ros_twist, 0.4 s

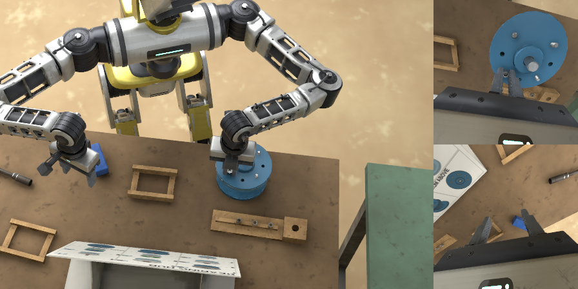R 362 -294 961, 0 0 -100, -72 -70 0, 65. L 409 88 899, 0 0 -100, 40 91 0, 12. Base. Camera 1249 -288 2466, -50 20 -84, 28 96 6

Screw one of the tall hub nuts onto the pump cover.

right_twist: {linear: {x: 0.000, y: 0.000, z: 0.000}, angular: {x: 0.00, y: 0.00, z: 0.00}}
right_gripper: {position: 0.065}
left_twist: {linear: {x: 0.000, y: 0.000, z: 0.000}, angular: {x: 0.00, y: 0.00, z: 0.00}}
left_gripper: {position: 0.009}
cmd_vel: {linear: {x: 0.000, y: 0.000}, angular: {z: 0.000}}
